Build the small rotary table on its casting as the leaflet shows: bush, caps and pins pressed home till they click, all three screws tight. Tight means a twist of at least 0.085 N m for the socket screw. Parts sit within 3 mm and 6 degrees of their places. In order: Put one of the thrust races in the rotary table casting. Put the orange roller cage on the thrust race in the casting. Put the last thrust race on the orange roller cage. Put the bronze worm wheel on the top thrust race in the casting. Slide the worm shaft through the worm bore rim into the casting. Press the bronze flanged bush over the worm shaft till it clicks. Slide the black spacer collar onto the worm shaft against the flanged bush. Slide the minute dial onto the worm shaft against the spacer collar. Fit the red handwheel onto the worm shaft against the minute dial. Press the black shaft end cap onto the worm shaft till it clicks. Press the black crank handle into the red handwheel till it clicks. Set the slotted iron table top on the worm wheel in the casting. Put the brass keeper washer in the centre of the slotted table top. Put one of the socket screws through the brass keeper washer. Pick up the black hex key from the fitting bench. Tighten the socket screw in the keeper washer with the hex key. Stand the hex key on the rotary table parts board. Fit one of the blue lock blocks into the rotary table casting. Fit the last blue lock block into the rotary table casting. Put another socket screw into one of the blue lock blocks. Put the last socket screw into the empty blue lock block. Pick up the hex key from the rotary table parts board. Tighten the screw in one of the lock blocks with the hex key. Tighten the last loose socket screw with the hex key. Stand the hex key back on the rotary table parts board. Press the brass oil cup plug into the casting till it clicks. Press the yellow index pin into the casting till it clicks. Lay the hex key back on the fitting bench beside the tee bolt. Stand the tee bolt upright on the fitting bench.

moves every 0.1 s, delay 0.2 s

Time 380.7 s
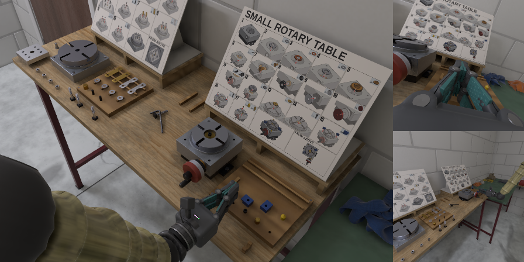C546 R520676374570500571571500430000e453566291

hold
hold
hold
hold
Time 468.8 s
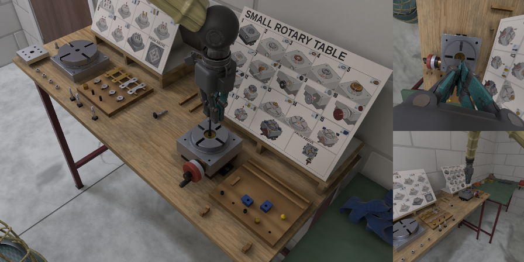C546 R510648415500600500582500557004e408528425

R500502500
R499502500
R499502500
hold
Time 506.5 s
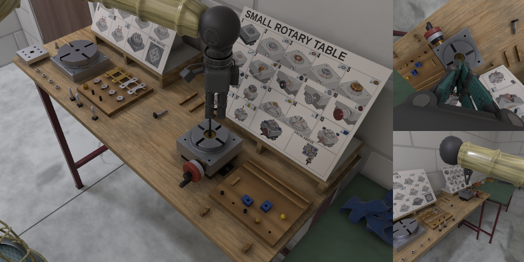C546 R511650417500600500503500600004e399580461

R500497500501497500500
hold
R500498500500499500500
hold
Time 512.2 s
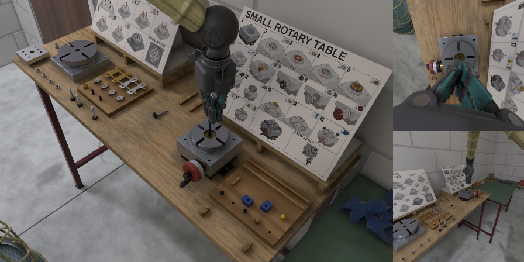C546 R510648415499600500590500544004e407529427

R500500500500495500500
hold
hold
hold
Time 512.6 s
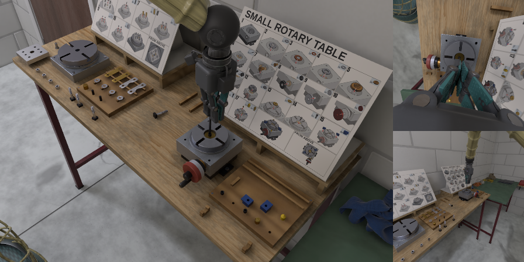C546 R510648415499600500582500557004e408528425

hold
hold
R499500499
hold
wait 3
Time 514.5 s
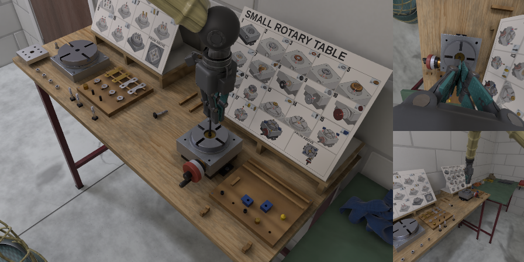C546 R510649415499600500582501557004e408528424

R500501500
hold
R499501500
R499501500
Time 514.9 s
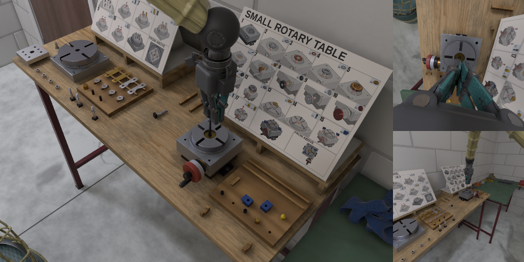C546 R510649415499600500582501557004e409528424

hold
hold
R500500500
hold
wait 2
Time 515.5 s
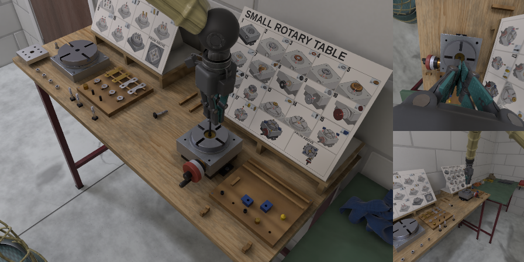C546 R510650415499600500582500557004e409528424

hold
R499500499500503500500
R499500499500507500500
R498500499500512500500
R498500500499516500500
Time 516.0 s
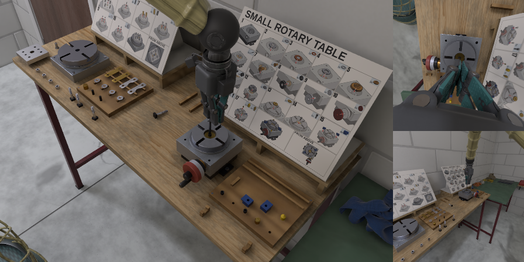C546 R510650415499600501584500554004e409528425

R498500499499518500500
R498500499499518500500
R498500500499517500500
R498500500499517500500
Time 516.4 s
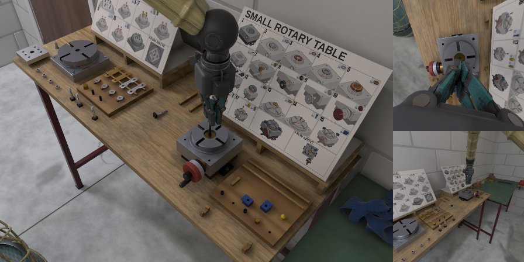C546 R509650414500600501595500532004e407530428

R497500500499517500500
R497500500499517500500
R498500499500514500500
R498500499500509500500
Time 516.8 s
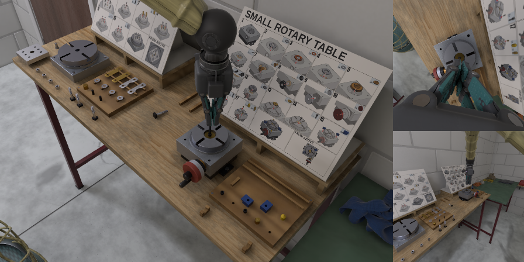C546 R509650414500600500600500507004e405533432

hold
R499500500499501500500
hold
hold
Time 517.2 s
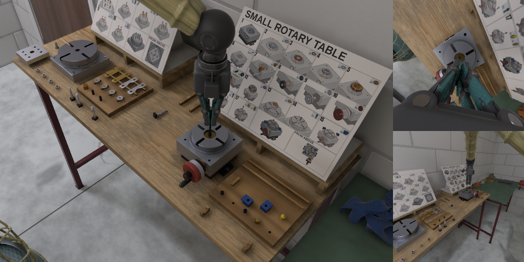C546 R508650414500600501600500495004e404535434

R500500499500504501500
R499500499500508501500
R498500499499512500500
R497500500499516500500
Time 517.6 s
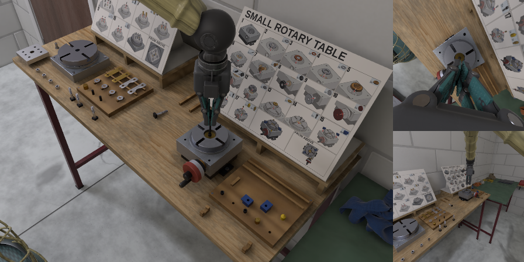C546 R508650414500600501600501491004e404535435

R497500500499517500500
R497500500499517500500
R498501500499517501500
R498501501499517501500
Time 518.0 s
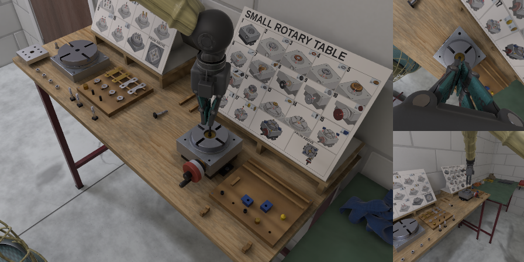C546 R507650414500600501595500468004e402538438

R498501502499514500500
R498501502499509500500
R499501500500504501500
R500501500
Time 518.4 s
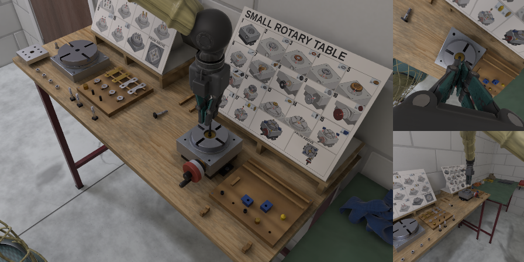C546 R507650414500600500585500448004e401541441

hold
R499501501499500500500
hold
hold
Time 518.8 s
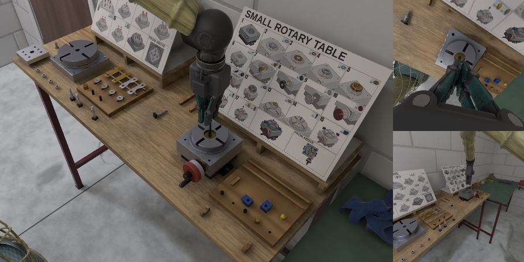C546 R507650414500600500584501446004e401541441

R499501500500503501500
R499501500501507501500
R498501501500512500500
R498501502499515500500
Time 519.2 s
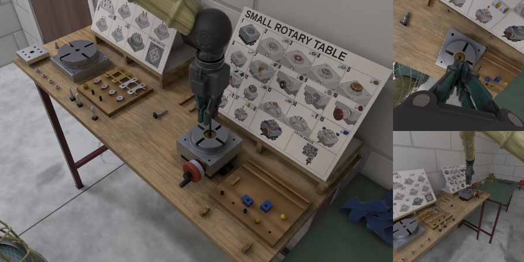C546 R506650414500600500582500442004e400542442

R498501502499517501500
R499501501500518501500
R498501502500517500500
R498501502500516500500
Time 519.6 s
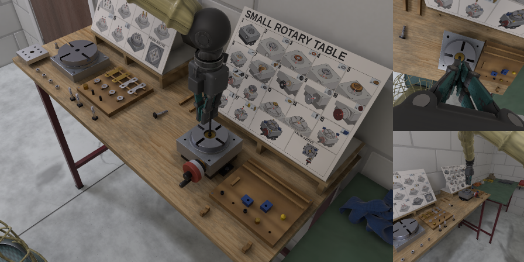C546 R506650415500600500566500425004e399545445

R498501501500513500500
R499501501500510501500
hold
hold
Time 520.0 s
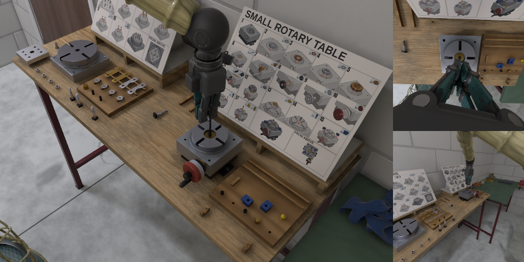C546 R505650415500600500548500412004e398547447

hold
R499501501500504500500
R499501501500508500500
R499501501500512501500
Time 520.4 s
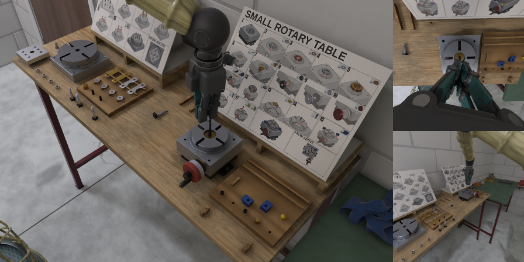C546 R505650416500600500545500411004e398548447

R499501502500515501500
R499501503499516500500
R499501503499517500500
R499501502500518500500
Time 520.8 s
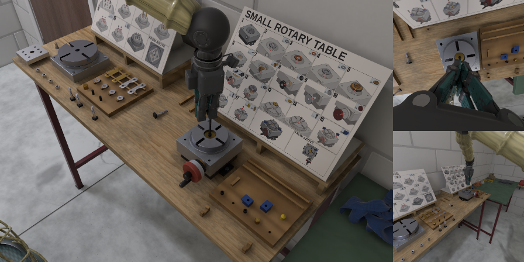C546 R505650416500600500526500404004e398550449

R499501501501517500500
R500501502500513501500
R500501501500510501500
hold
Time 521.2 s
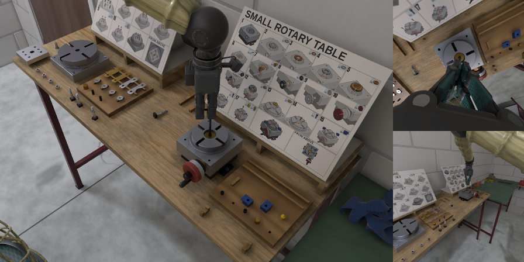C546 R505650417500600501501501400004e396553451

R499501500500501500500
hold
hold
R499501501499503500500
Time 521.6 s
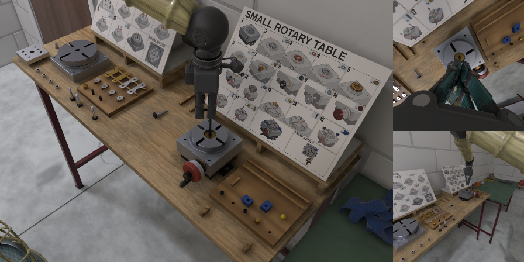C546 R505650417500600500495500400004e396554452

R499501500500508500500
R500501501500512501500
R500501501500515501500
R500501503499517501500
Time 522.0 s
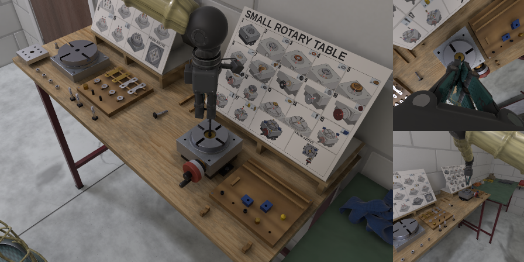C546 R505650417501600501487501401004e396554452

R500501502499518500500
R500501502499517500500
R500501502500516500500
R500501502500514500500
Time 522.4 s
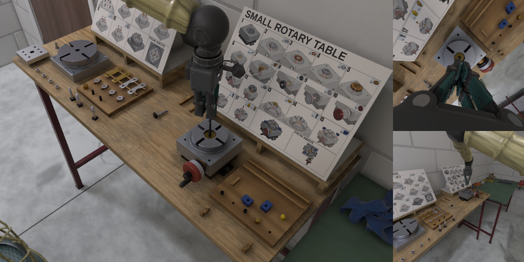C546 R505650418500600500462500408004e396557454

R500501501500510500500
hold
R500500500500501501500
hold
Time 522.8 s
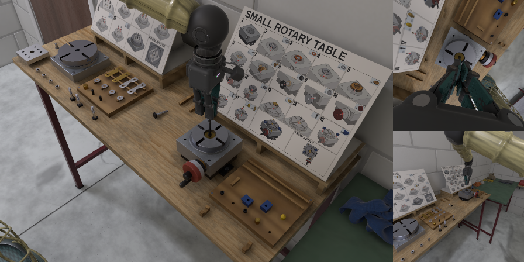C546 R505650419500600500446500416004e395560455

hold
R499501501500504500500
R500501501500508500500
R500501501500512500500
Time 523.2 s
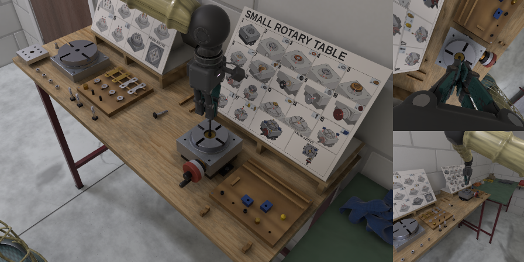C546 R506650419500600500445500416004e396560455

R500501502500515500500
R500501502500517500500
R501501502500518501500
R501501501500518501500
